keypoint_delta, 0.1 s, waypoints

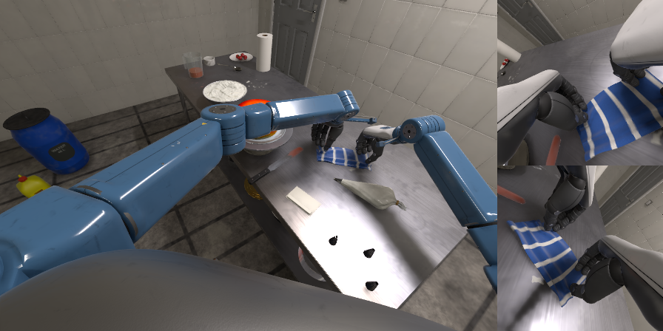R 520 629 620, 9 100 3, -16 -1 99, 35, tips 21 38 176, 30 95 178, 6 95 178, -17 96 172, -39 99 155. L 364 628 686, -4 99 -13, -22 -13 -97, 5, tips 21 -54 176, 30 -80 178, 6 -80 178, -18 -80 173, -40 -83 155. Camera 651, 0 75 67, 100 0 0

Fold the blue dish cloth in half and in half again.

R500506500501499495498500503t501499501i500502500m500500500r500500500l499500500 L493502484500500495502501504t500500500i500498501m500500500r500499500l500500500
